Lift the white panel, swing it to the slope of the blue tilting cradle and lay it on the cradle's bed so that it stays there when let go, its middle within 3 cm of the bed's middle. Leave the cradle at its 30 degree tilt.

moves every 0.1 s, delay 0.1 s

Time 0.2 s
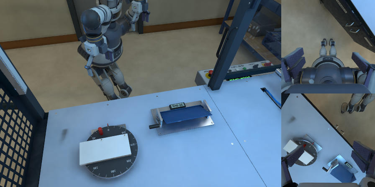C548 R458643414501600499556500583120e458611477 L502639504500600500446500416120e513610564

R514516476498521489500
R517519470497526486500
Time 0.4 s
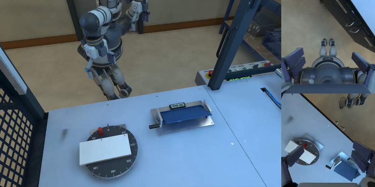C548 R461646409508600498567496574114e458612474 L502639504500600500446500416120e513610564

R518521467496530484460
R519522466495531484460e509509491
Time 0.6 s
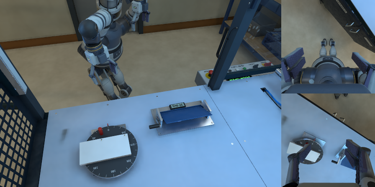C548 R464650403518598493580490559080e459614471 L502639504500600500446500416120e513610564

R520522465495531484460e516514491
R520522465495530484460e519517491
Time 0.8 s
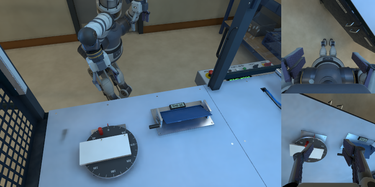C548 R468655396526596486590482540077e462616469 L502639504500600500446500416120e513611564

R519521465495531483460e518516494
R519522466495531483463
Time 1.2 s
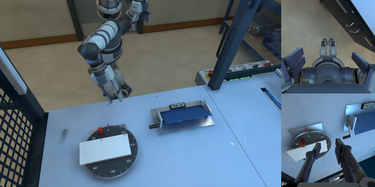C548 R476664381536587466592462501040e468623466 L502639504500600500446500416120e513610564

R519522465496531484500
R519522465495531484500
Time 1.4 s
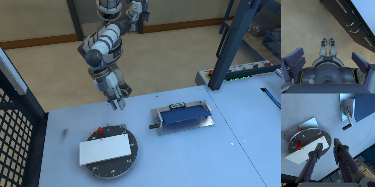C548 R480669374537582457586452482021e471626465 L502639504500600500446500416120e513610564

R519521466495531484500
R518521467495530484500
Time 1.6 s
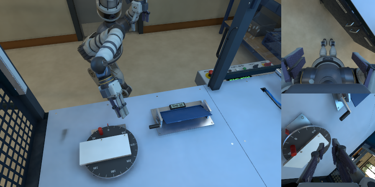C548 R484673367535577446574442465021e474631464 L502639504500600500446500416120e513610564

R517521466495530484500
R518522466495531484500
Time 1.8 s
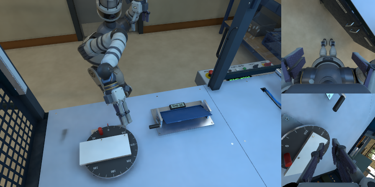C548 R487678360531571437558434453021e477636463 L502639504500600500446500416120e513610564

R518521466495531484500
R518521467495531484500e514541488
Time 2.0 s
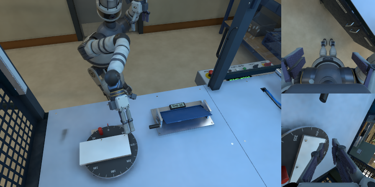C548 R491682353523567429539427444021e480642461 L502639504500600500446500416120e513610564

R515518471496527486500 Le500500500
R513516477496521489500
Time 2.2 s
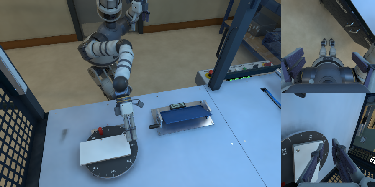C548 R494687346515564424519423439021e482651457 L503639504500600500446500416120e513611564

R509505485496513493500
hold
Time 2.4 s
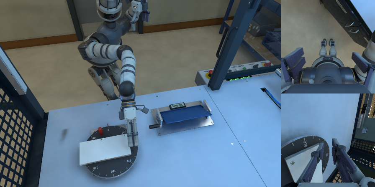C548 R496688343510561422509421439021e482655455 L502639504500600500446500416120e513610564

hold
hold
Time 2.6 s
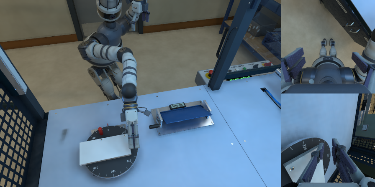C548 R496688342509561421508420440021e483656455 L502639504500600500446500416120e513610564

R500502500
R500514499
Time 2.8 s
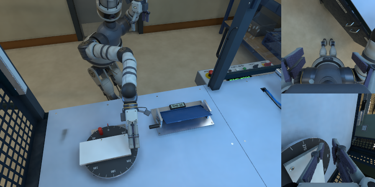C548 R496688342509560421508420440021e483656455 L502639504500600500446500416120e513610564

R499524497500500499500
R494521495500501499500e501513496
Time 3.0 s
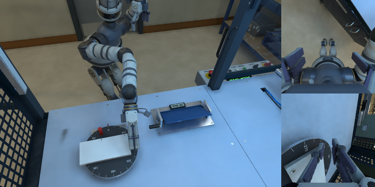C548 R496693342510560421507420440021e483658455 L502639504500600500446500416120e513610564

R488511492500503500500e498509494
R486504490500505500500e496507491
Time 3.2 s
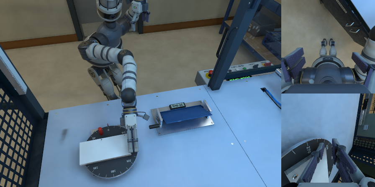C548 R494696340508560421506420440021e483660453 L502639504500600500446500416120e513610564

R485502487500507500500
R485502486500508500500
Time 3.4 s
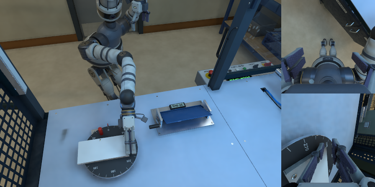C548 R491696338505560420503420440021e481662451 L502639504500600500446500416120e513611564

R486500486500508500500
R486499487500508500500
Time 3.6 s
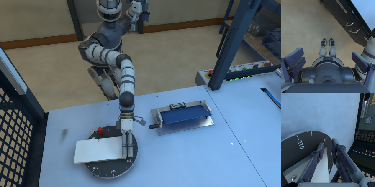C548 R488696335500561420500420439021e480663448 L502639504500600500446500416120e513610564

R485500488499508500500
R485500488499508500500
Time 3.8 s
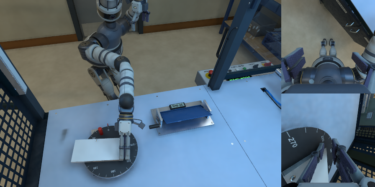C548 R485696333495561421496420440021e478665445 L502639504500600500446500416120e513610564

R485500488500509500500
R485499488500508500500
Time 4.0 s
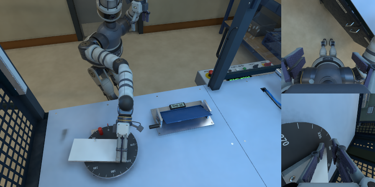C548 R481696330490561421492420440021e475666442 L502639504500600500446500416120e513610564

R486498490500507500479
R490486493
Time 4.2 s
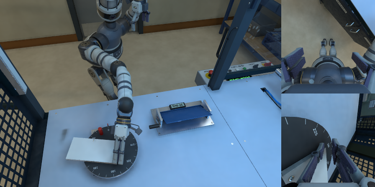C548 R478696328485561422489421440021e472667439 L502639504500600500446500416120e513610564

R490474496501501500500
R474476498504499499500
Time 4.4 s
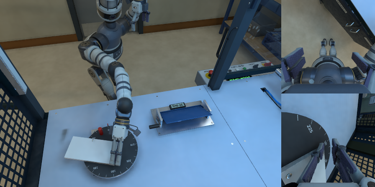C548 R476691327485561422488421440021e470664437 L502639504500600500446500416120e513610564

R455489498507498499500
R444498497508497499500e486480492
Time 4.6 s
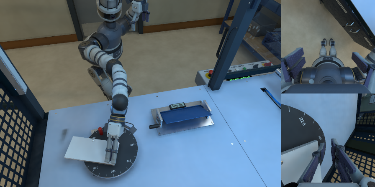C548 R467688327486565425489424436000e468659436 L502639504500600500446500416120e513610564

R443500497509497499500e479484489
R442502497509498499500
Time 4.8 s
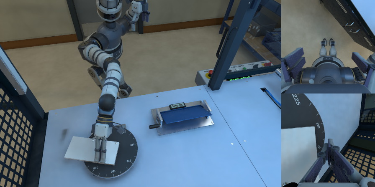C548 R456688326489569429490428432000e464656434 L502639504500600500446500416120e513610564

R442504497509498499500
R443506497509498498500
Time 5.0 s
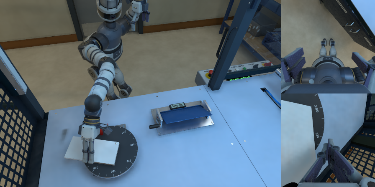C548 R444689325490574433490433427000e457653431 L502639504500600500446500416120e513611564

R446507498508498498500
R454507498507498499500
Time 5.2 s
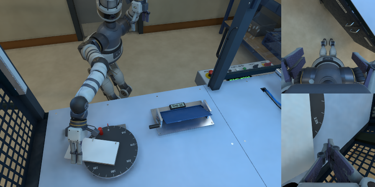C548 R433691325493578438490437423000e449651427 L502639504500600500446500416120e513610564

R466505499505498500500
R481503499503499500500
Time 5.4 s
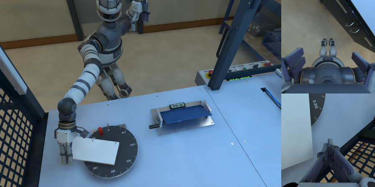C548 R425692325494580441491441420000e442651425 L502639504500600500446500416120e513610564

hold
hold
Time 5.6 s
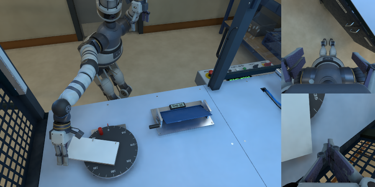C548 R423692325494581442491441419000e440652424 L502639504500600500446500416120e513610564

hold
R500504507500502500500
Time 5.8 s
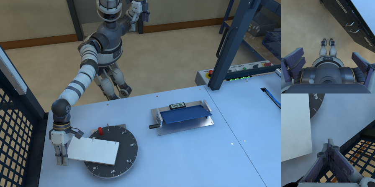C548 R423692325494581442491441420000e441652424 L502639504500600500446500416120e513610564

R501509514500504500500e526497509
R501514512500504500500
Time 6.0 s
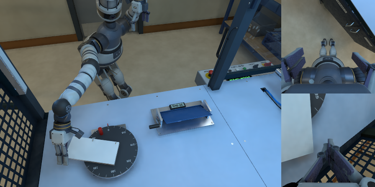C548 R423694327493581442489441420000e445651426 L502639504500600500446500416120e513610564

R501517506
R500513506501503500500
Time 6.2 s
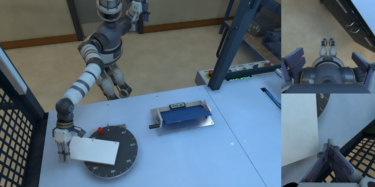C548 R423697329492581442488441420000e448652427 L502639504500600500446500416120e513611564

R500505511500504500500
R501499514500506500500
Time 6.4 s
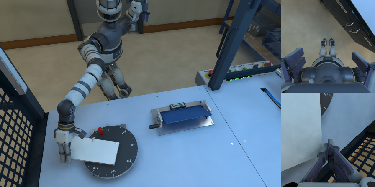C548 R423698331490581442486441421000e451651428 L502639504500600500446500416120e513611564

R501499514501506500500
R500501513501506501500
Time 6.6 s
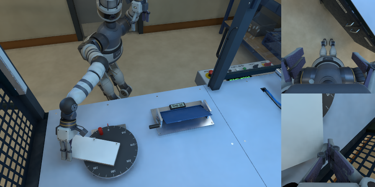C548 R424698334488581442482441421000e454650430 L502639504500600500446500416120e513611564

R500499512501505500500
R501492507504503498500
